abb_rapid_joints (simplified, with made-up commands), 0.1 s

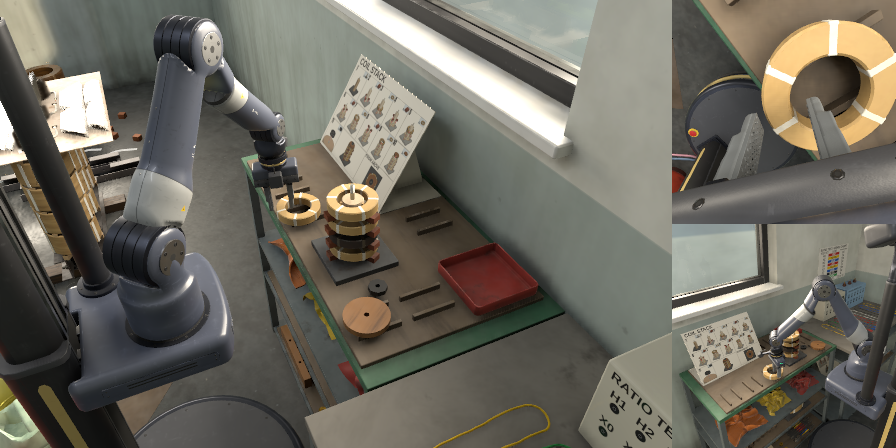R joints -43 44 93 -4 43 -28, 389 297 64, 4 -3 -100, 96 -27 5, 42. Torso joints 531. Base. Camera 119 -799 881, 28 73 -62, 92 -39 -4
MoveAbsJ [-43.4,43.6,92.6,-4.2,43.5,-27.6], v10, fine, tool0;
g_MoveTo 41.8;
Set_torso [531.1];
Set_base [0.0,0.0,0.0];

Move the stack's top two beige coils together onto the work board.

MoveAbsJ [-48.0,40.9,93.7,-19.7,46.2,-8.8], v800, fine, tool0;
g_MoveTo 28.8;
